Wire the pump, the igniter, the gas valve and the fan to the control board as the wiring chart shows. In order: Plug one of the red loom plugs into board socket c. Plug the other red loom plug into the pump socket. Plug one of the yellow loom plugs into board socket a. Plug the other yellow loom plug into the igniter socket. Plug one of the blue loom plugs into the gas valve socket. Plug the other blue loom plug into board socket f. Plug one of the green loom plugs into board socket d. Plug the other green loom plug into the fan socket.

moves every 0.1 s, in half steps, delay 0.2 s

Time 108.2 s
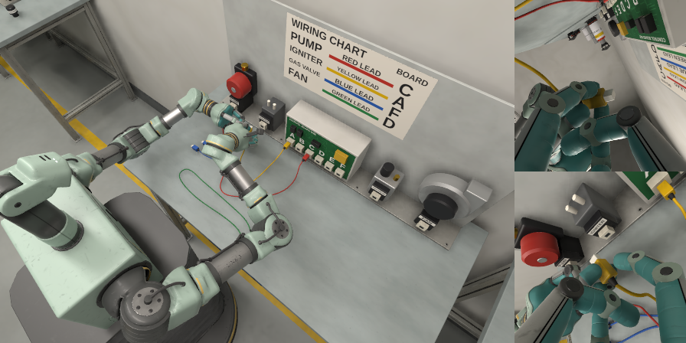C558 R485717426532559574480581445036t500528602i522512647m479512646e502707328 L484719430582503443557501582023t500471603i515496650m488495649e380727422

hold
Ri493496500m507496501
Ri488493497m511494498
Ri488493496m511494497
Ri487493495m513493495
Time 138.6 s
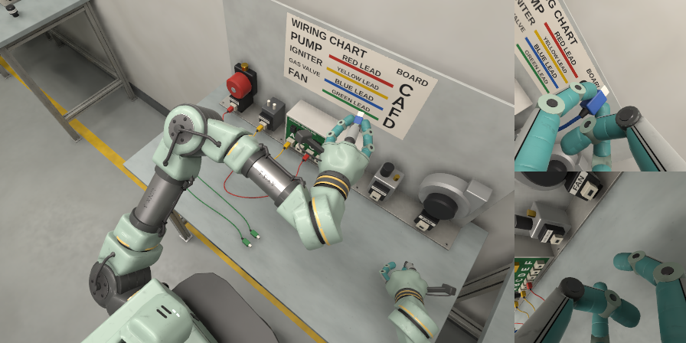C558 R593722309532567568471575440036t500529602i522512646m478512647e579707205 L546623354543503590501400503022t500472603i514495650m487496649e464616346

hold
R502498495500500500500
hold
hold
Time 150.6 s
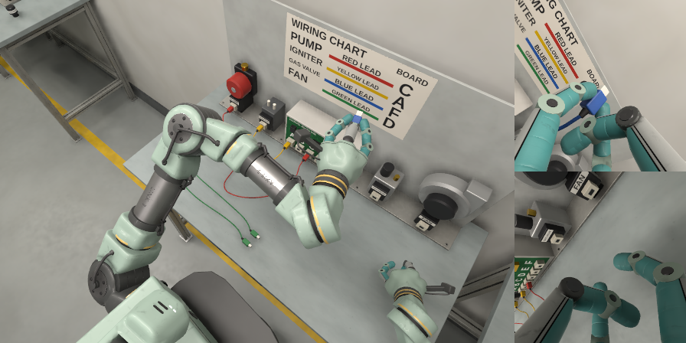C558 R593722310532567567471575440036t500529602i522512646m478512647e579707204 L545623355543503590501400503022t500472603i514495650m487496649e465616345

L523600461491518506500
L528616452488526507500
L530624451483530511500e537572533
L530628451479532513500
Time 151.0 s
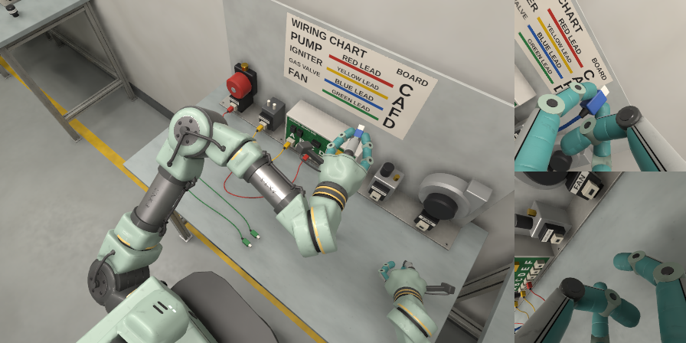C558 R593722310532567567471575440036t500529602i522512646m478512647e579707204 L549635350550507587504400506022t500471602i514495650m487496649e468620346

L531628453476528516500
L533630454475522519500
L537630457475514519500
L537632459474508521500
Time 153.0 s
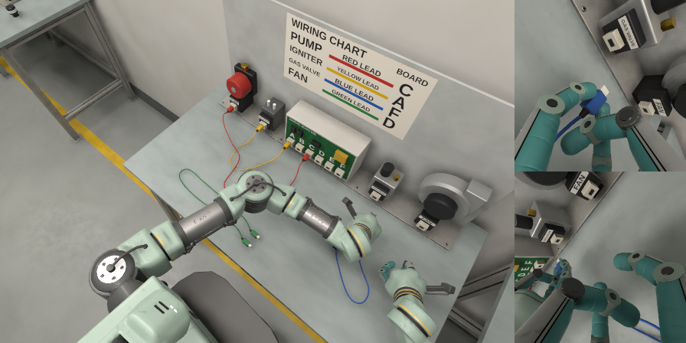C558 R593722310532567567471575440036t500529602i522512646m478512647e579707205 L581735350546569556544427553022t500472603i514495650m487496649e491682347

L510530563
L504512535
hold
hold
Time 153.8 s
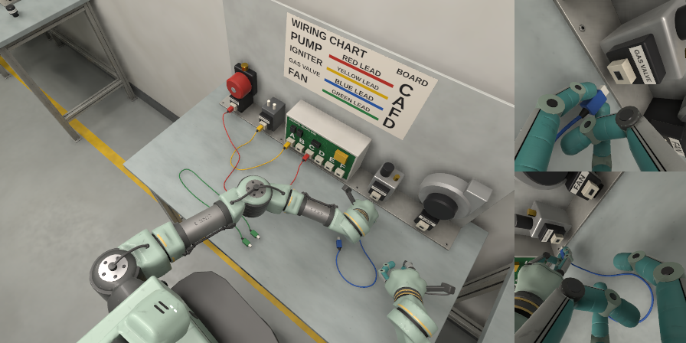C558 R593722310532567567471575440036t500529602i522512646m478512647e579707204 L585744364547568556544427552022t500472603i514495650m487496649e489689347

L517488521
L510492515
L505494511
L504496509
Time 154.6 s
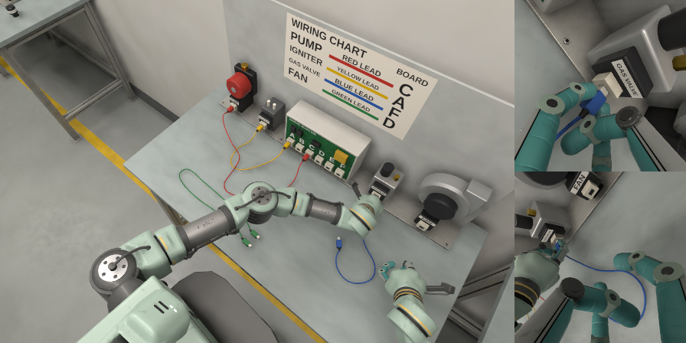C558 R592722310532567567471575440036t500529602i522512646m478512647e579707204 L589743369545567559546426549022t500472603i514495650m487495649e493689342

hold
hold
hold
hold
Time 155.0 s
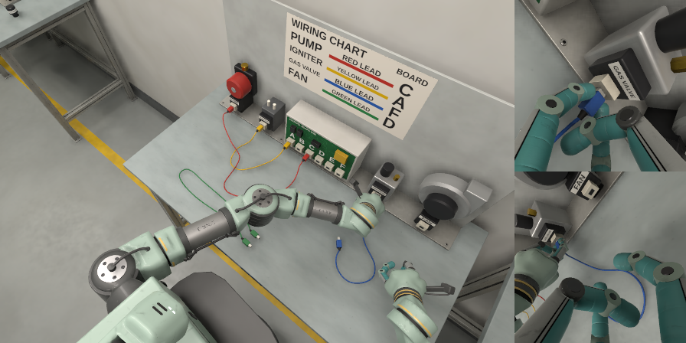C558 R592722310532567567471575440036t500529602i522512646m478512647e579707205 L590742370545567559546426549023t500471602i514493650m487494649e494689341

hold
L498498505i502499500m496498500
Li504498500m493496500
Li505497500m492495500
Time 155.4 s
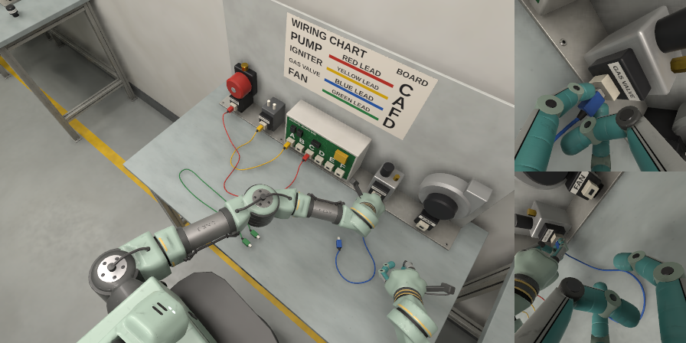C558 R592722310532567567471575440036t500529602i522512646m478512647e579707205 L590742370545567559546426549023t500472603i514493650m487494649e494689340

Lm492495501
Li501499499m498498500
Li499499498m502500498
hold
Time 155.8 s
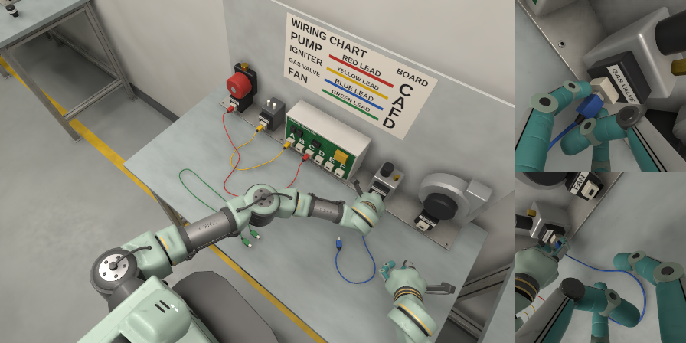C558 R593722310532567567471574440036t500529602i522512646m478512647e579707205 L591743371545567559546426549033t500471602i519491650m479489649e494689340

Li500499498
hold
Lm500500499
hold
hold
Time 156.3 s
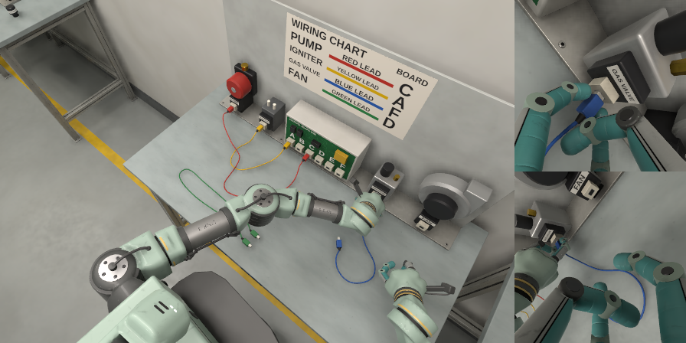C558 R593722310532567567471575440036t500529602i522512646m478512647e579707204 L591743371546566559546425549030t500472603i517490647m482490647e494689341

hold
hold
hold
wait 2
L493496499
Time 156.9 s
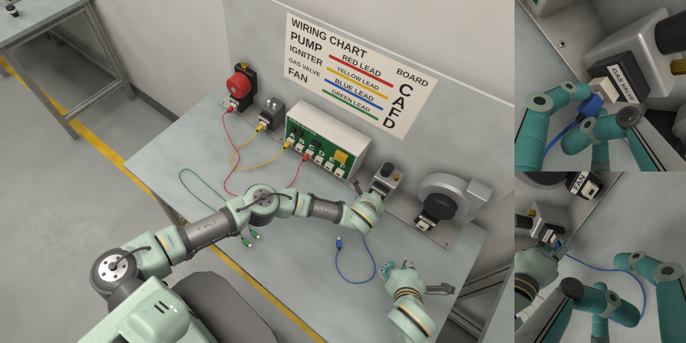C558 R593722310532567567471575440036t500529602i522512646m478512647e579707204 L591743371546567559546426549031t500472603i518490647m482490646e494689341

hold
hold
hold
L484500487
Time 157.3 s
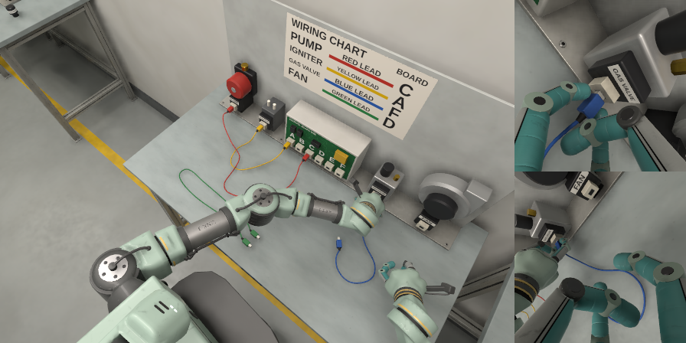C558 R593722310532567567471575440036t500529602i522512646m478512647e579707204 L590743371546567559546426549031t500471602i518490647m482490646e494689341

L473504476
L468504470
L471502475
L481500484
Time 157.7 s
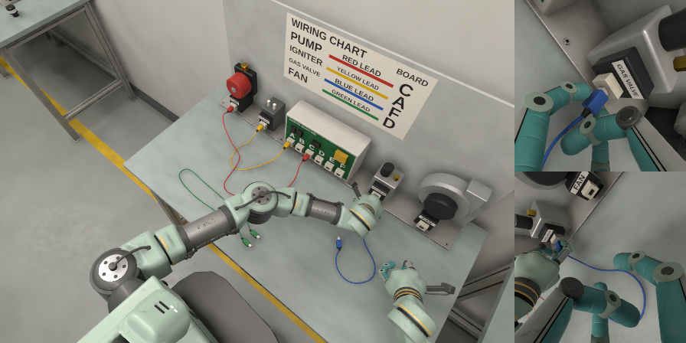C558 R593722310532567567471575440036t500529602i522512646m478512647e579707204 L588743368546566559546425549031t500471602i518490647m482490646e492689343

hold
hold
hold
hold
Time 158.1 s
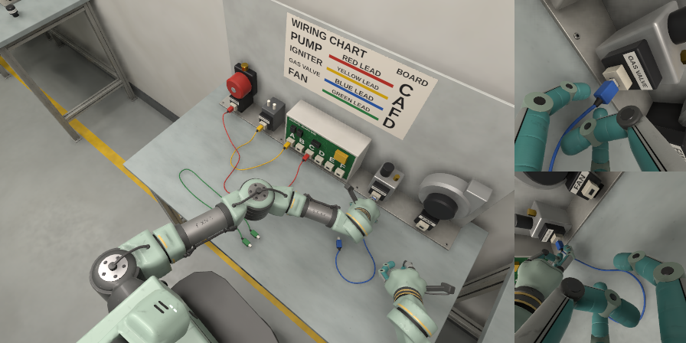C558 R593722310532567567471575440036t500529602i522512646m478512647e579707204 L586744366546566559546425549031t500472603i518490647m482490646e491689345

hold
Li492504500m507504501
Li487507495m512507496
Li487508494m513507495
Li486508492m514508492
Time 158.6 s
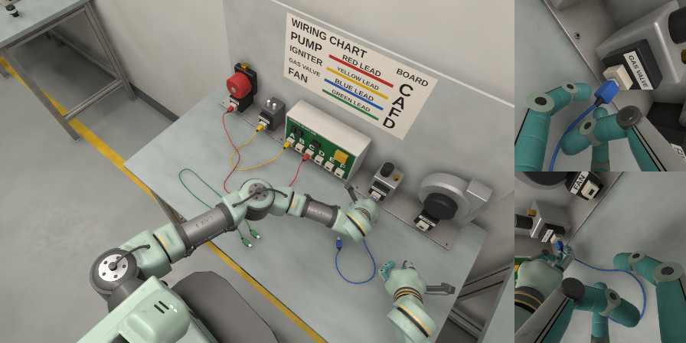C558 R593722310532567567471575440036t500529602i522512646m478512647e579707204 L586744366546567559546426549027t500471602i515491647m484491647e491689345

Li487507492m515508491
Li486506491m515507491
Lm515505491
hold
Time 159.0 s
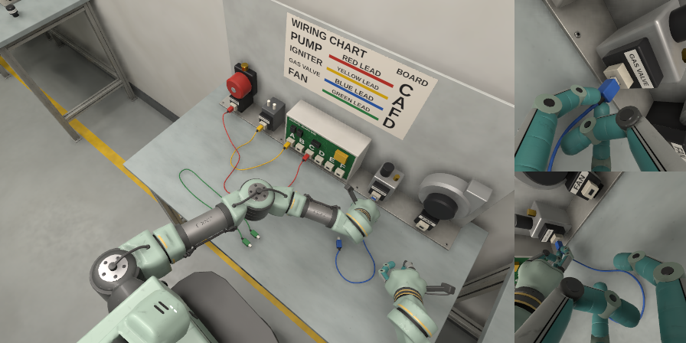C558 R593722310532567567471575440036t500529602i522512646m478512647e579707204 L586744366546567559546426549017t500472603i509497644m490497645e491690345

Lt500500498
Lt500501497
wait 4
L500494506
L502492510
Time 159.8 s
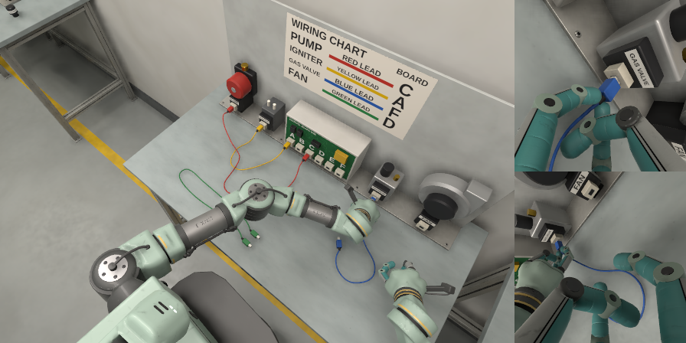C558 R593722310532567567471575440036t500529602i522512646m478512647e579707205 L586744366546567559546426549016t500473600i509498644m490497644e491690345

L507490517
L511490521
L515490526
L516490528t500500499
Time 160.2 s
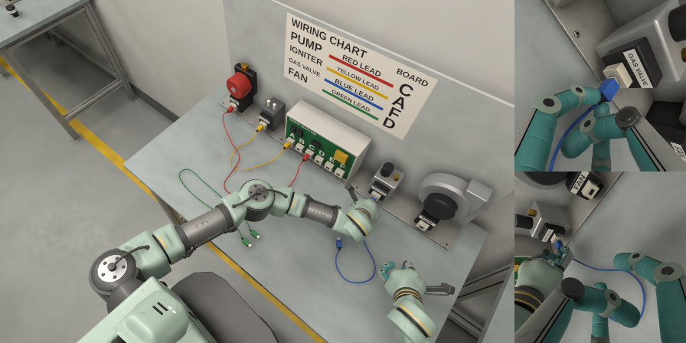C558 R592722310532567567471575440036t500529602i522512646m478512647e579707205 L586744366545567559546426549016t500473600i509496644m490496644e491689345

Li486508491m515507491
L506492519i485509491m514508491
L498496512t500500501
L493502505
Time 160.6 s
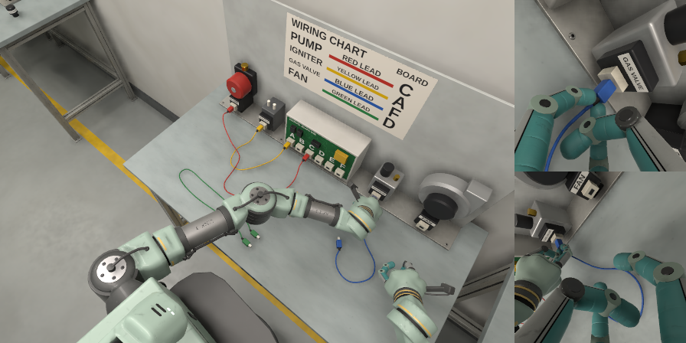C558 R592722309532567568471575440036t500529602i522512646m478512647e579707205 L588743367545568558547427549020t500473599i510492645m491492645e493689343

L489504500t500499502
L488504496
hold
hold
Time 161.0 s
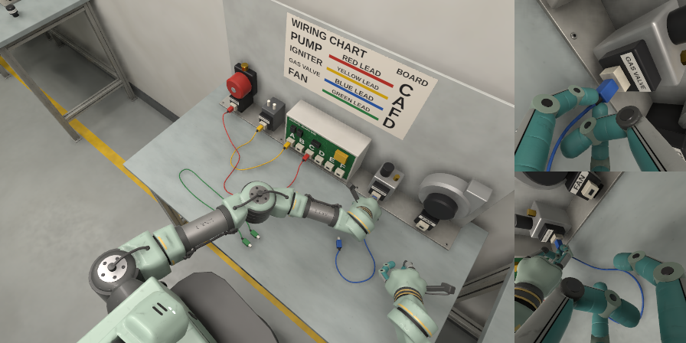C558 R593722310532567567471575440036t500529602i522512646m478512647e579707205 L587744367545567559546426549017t500472600i510495644m490495644e492690343

hold
Lt500501499
hold
hold
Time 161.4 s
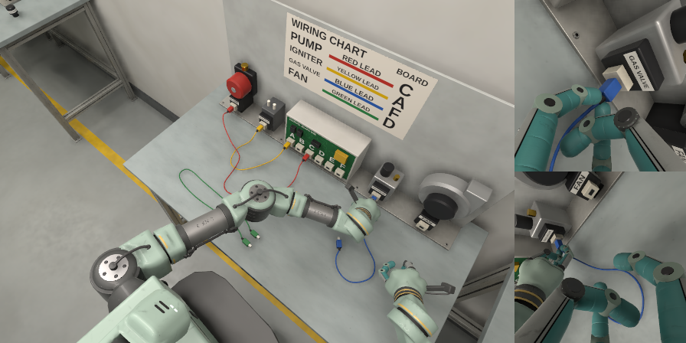C558 R593722310532567567471575440036t500529602i522512646m478512647e579707205 L587745367546567559546426549016t500472601i509498643m490497644e491690344

Li503498499m497498499
Li507496499m493496499
Lt500499501
Lt500499502i507496499m493496499
Lt500499502i510493502m491493501
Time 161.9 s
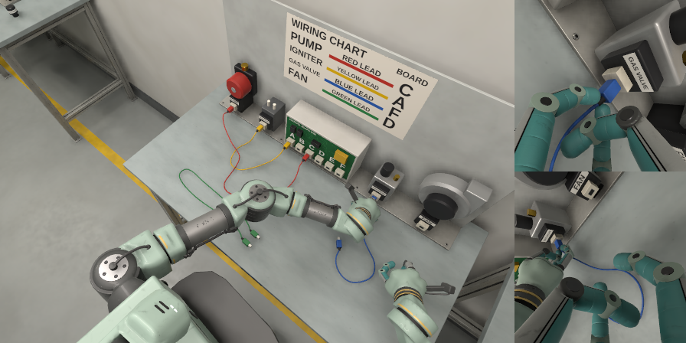C558 R593722310532567567471575440036t500529602i522512646m478512647e579707204 L587744367546567559546425549022t500472600i513495642m486495643e491690344

Li508494504m493494503
Lt500500498i505495504m496495503
Lt500501498m499498503
hold
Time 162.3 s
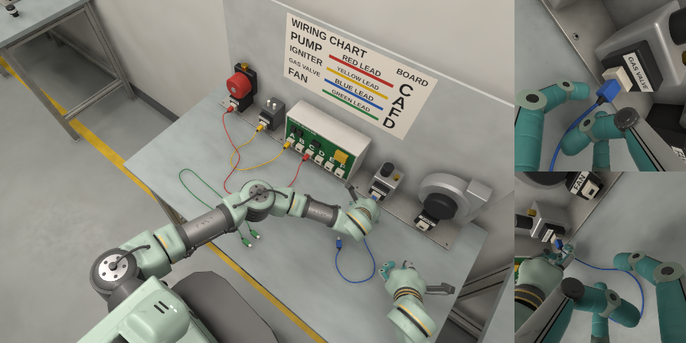C558 R593722310532567567471575440036t500529602i522512646m478512647e579707204 L587744367546566559546425549035t500472602i521490645m478489644e491690344

Li499499501m501500501
hold
hold
R491494504 L472482473t500499501e492486516
R484492509 L448464446496498502500t500499502
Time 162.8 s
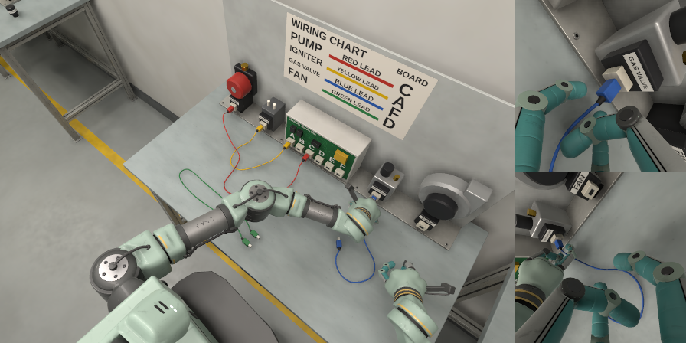C558 R593722310532567567471575440036t500529602i522512646m478512647e579707204 L587744367546567559546426549036t500472600i521487647m478488646e491690344

R476488514 L415448418484490504500t500499502
R470484516 L396440408469480508500
R464482519 L394444414452468515500
R461480520 L404452429437458521500
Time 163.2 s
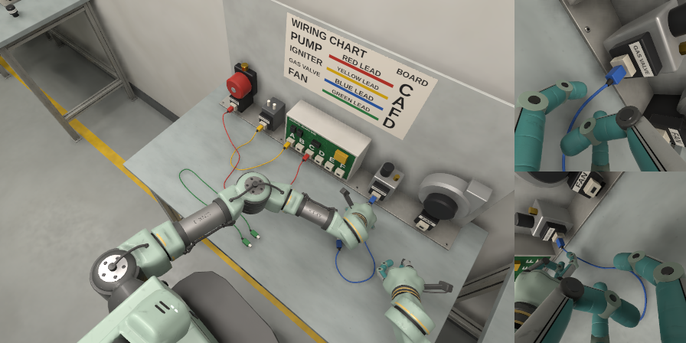C558 R591721311532567567471575440036t500529602i522512646m478512647e580707206 L579740359544569558545428552036t500471602i521487647m478488646e489687349

R461480520 L423464447428452525500
R461480520500498500500 L441474461424450524500
R463480519 L458482472422448525500
R464480519 L470488480422448525500
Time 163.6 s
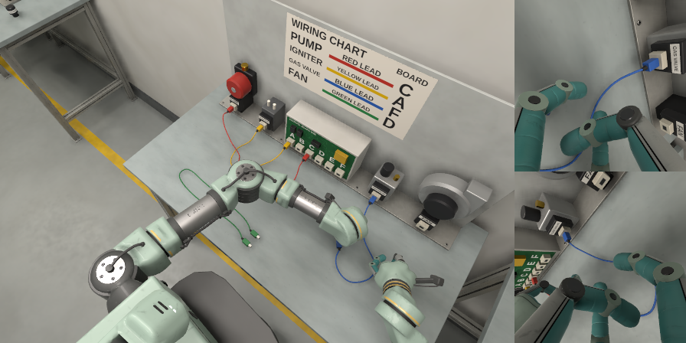C558 R585719314532567568471575440036t500529602i522512646m478512647e580706210 L565734348526588540537453580037t500471602i521487647m478488646e485680354

R467482515502500499500 L482492483423450523500
R471484514 L490496485427452521500
R474486511 L492506486436460517500
R478486509 L492512486451468513500
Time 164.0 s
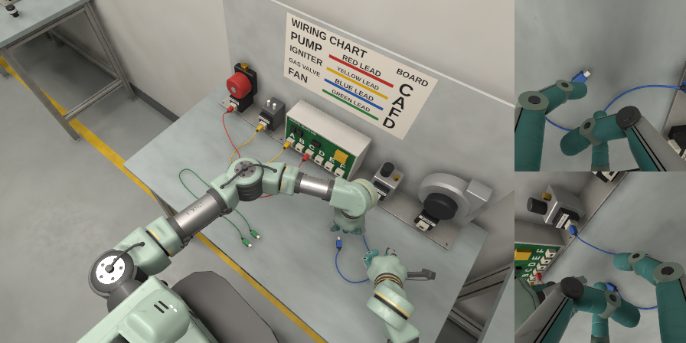C558 R580716317531566568472575440036t500529602i522512646m478512647e581705216 L560733343506600501512499599037t500471602i521487647m478488646e486677353

R483490507 L494514490469480508500
hold
hold
hold
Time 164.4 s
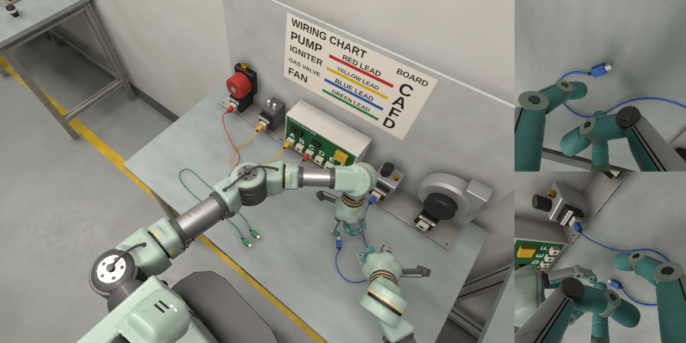C558 R578715318532566568472575440036t500529602i522512646m478512647e581705218 L560735341501598480498520598036t500471602i521487647m478488646e488679351

hold
L495524498500504500500
L494554496501508502500
L493584494501514502500
L493594494503516501500
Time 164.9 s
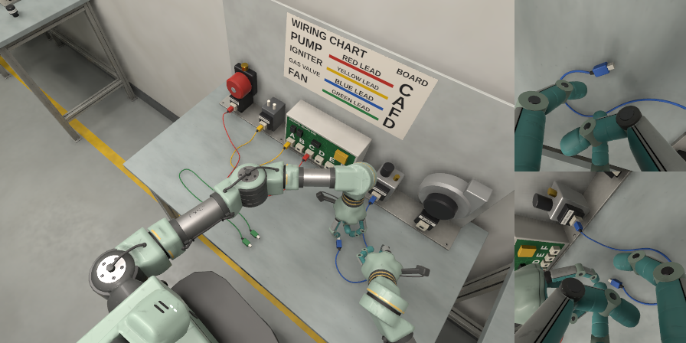C558 R577715318531566568472575440036t500529602i522512646m478512647e581704218 L560737341501598479498521598037t500471602i521487647m478488646e488682350

L494588496502514499500
L495572498
L496546500
hold
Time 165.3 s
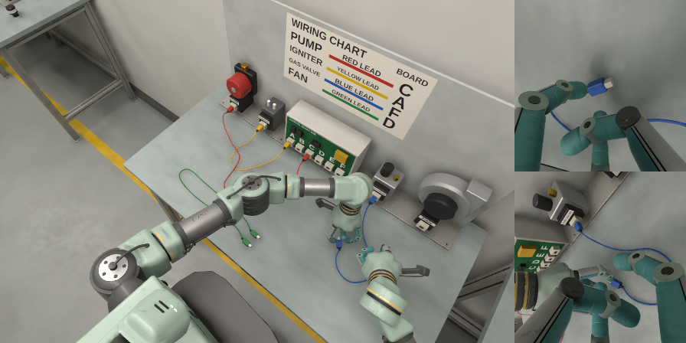C558 R578715318531566568472575440036t500529602i522512646m478512647e581704218 L559749340498598479504521598037t500471602i521487647m478488646e489688348

hold
hold
hold
hold
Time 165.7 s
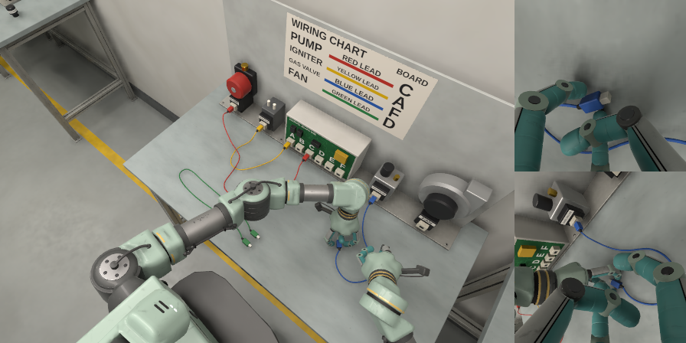C558 R577715318531566568472575440036t500529602i522512646m478512647e581704218 L559755340498598479506521598037t500471602i521487647m478488646e489692346

Li492505500m508505500
Li493504501m507504501
Li493504501m507504501
Li492505499m508504500
Li490506497m509505498
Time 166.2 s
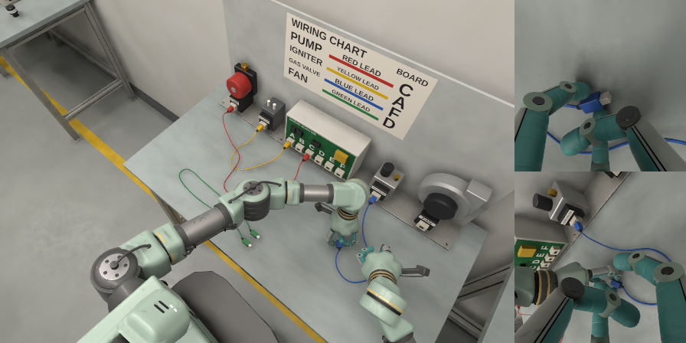C558 R578715318531566568472575440036t500529602i522512646m478512647e581704218 L559755340498598479506521598030t500471602i517490647m483490647e489692346

Li490506497m509505498
Li489505497m510504498
Li488503496m512503497
Li488503496
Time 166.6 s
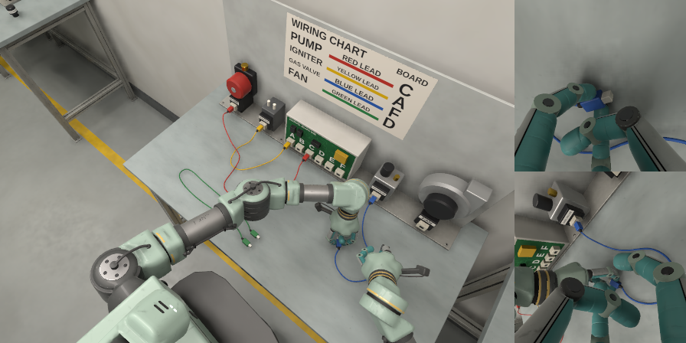C558 R577715318531566568472575440036t500529602i522512646m478512647e581704218 L559755340499598479506521598023t500471602i514494648m486494648e489692346

hold
hold
R480490510501498502500 L490468508
R463482519 L488438518500500494500
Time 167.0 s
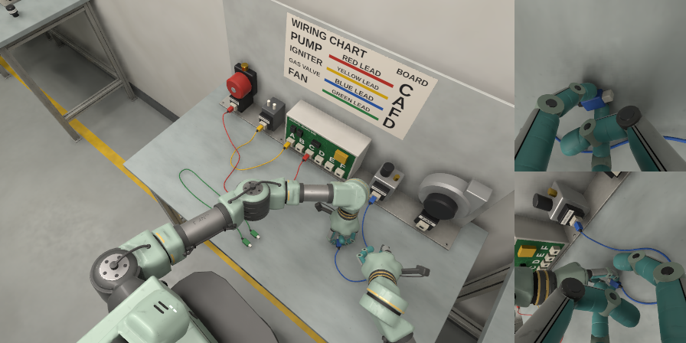C558 R577715318531566568472575440036t500529602i522512646m478512647e581704218 L559755340499598479506521598023t500471602i513495649m486495649e489692346

R440470533501496502500 L486422536493504473500e443472573
R422462542 L485426549487510447500e401500603
R413458551503498501500 L481444560481514428500e364540611
R406456555503498501500 L479458565479516416500
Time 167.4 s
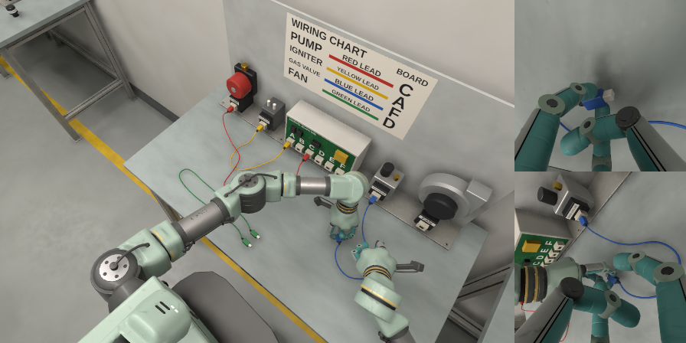C558 R573713321530566569472575440036t500529602i522512646m478512647e581703222 L559747343505598478508521597023t500471602i513496649m486495650e487689351

R406460560e483476606 L477466565478516414500
R409462563503498501500e474474612 L474466564479516411500
R414468569e468480612 L470460564479514411500
R416476575503498501500 L465454564479514411500
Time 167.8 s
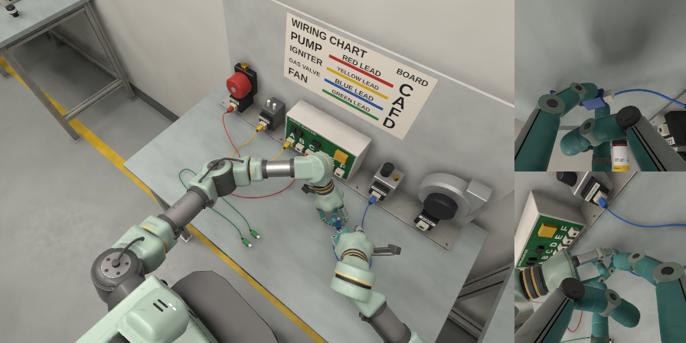C558 R557706331529565570472576441036t500529602i522512646m478512647e579698241 L557740353546581464529525593023t500471602i513496649m486495650e460701369

R423486581 L459446564480514413500
R429496587 L452440563480514413500
R447506586502498499500 L445436561481514415500
R461514580 L443434556481514417500
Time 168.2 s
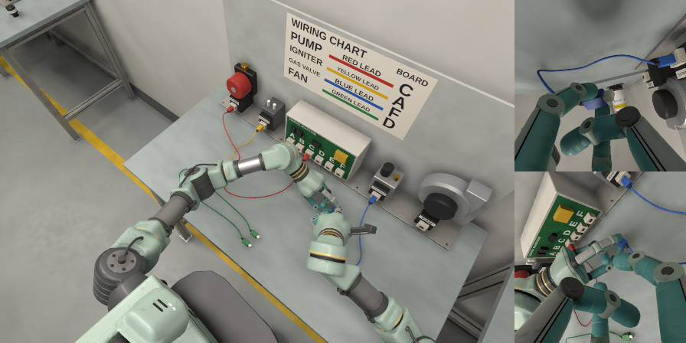C558 R546703342528565571472576441036t500529602i522512646m478512647e575696254 L553733362571553453544518588023t500471602i513496649m486495650e446712370

R478522567e458530550 L448442547483512427500
R487522553 L455452533487508441500
R496516532 L471468518491506461500
hold
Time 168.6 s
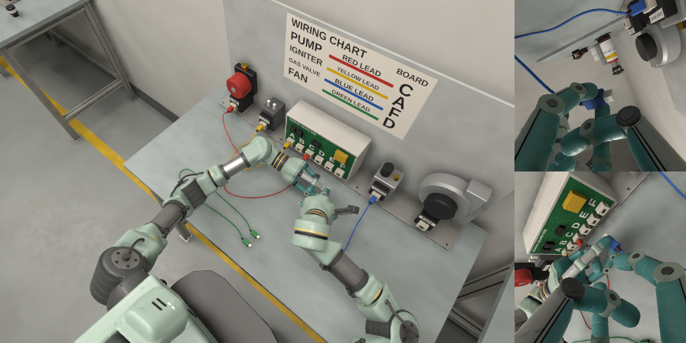C558 R540706355528565571473576441036t500529602i522512646m478512647e568697266 L545723371582516445555506583023t500471602i513496649m486495650e438723366

R499500503
hold
hold
hold
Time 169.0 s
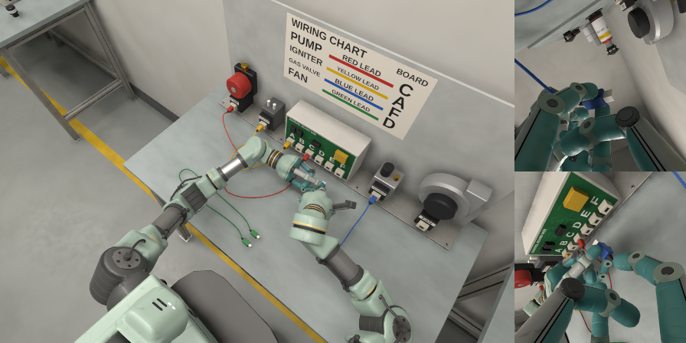C558 R540708358527564571473576442036t500529602i522512646m478512647e565699268 L542720372582503443557501582023t500471602i513496649m486495650e437727364

hold
hold
R500496496 L502496495
R501496493 L503496492
L505496491
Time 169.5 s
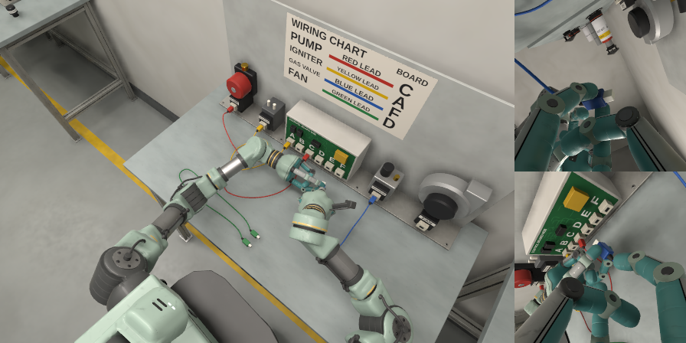C558 R540708358527564572473577442036t500529602i522512646m478512647e565699268 L542720372582503443557501582022t500471602i513496649m486495650e437727364

hold
hold
hold
hold
